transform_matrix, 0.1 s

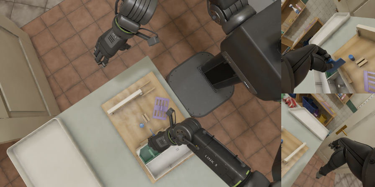R 479 -280 356, 0 0 -100, 100 0 0, 81, tips 13 -10 103, 18 89 104, 3 90 105, -11 90 102, -24 88 86. L 524 26 150, 0 0 -100, -100 3 0, 4, tips 13 -31 104, 20 -48 105, 6 -47 105, -8 -36 47, -18 -35 43. Base. Camera 517 -92 963, -6 -7 -100, -82 57 0
right matrix: 0.000 1.000 -0.002 0.479 1.000 0.000 0.002 -0.280 0.002 -0.002 -1.000 0.356; gripper: 0.081; thumb: 0.013 -0.010 0.103; index: 0.018 0.089 0.104; middle: 0.003 0.090 0.105; ring: -0.011 0.090 0.102; little: -0.024 0.088 0.086
left matrix: -0.029 -1.000 0.004 0.524 -1.000 0.029 -0.004 0.026 0.004 -0.004 -1.000 0.150; gripper: 0.004; thumb: 0.013 -0.031 0.104; index: 0.020 -0.048 0.105; middle: 0.006 -0.047 0.105; ring: -0.008 -0.036 0.047; little: -0.018 -0.035 0.043
base: 0.000 0.000 0.000

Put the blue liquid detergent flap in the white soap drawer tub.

right matrix: 0.000 1.000 -0.001 0.479 1.000 0.000 0.001 -0.281 0.001 -0.001 -1.000 0.356
left matrix: -0.028 -1.000 0.001 0.531 -1.000 0.028 -0.002 0.070 0.002 -0.001 -1.000 0.152; gripper: 0.000; thumb: 0.014 -0.043 0.100; index: 0.019 -0.042 0.103; middle: 0.005 -0.042 0.103
